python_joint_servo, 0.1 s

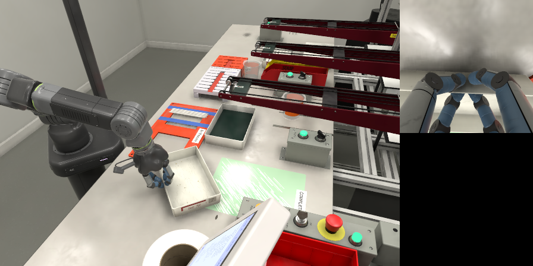R joints 23 46 71 87 144 -69 98, 504 259 40, 1 21 -98, -66 73 15, 10, tips 0 -13 147, 16 0 146, 0 13 147, -12 0 147. Camera 1113 150 684, -73 29 -61, 41 91 -6
arm.servo_j([0.396, 0.799, 1.238, 1.519, 2.507, -1.205, 1.713])
arm.gripper.move(0.010)
arm.move_thumb(0.000, -0.013, 0.147)
arm.move_index(0.016, 0.000, 0.146)
arm.move_middle(0.000, 0.013, 0.147)
arm.move_ring(-0.012, 0.000, 0.147)

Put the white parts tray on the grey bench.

arm.gripper.move(0.003)
arm.move_thumb(0.000, -0.011, 0.147)
arm.move_index(0.011, 0.000, 0.146)
arm.move_middle(0.000, 0.010, 0.147)
arm.move_ring(-0.009, 0.000, 0.146)
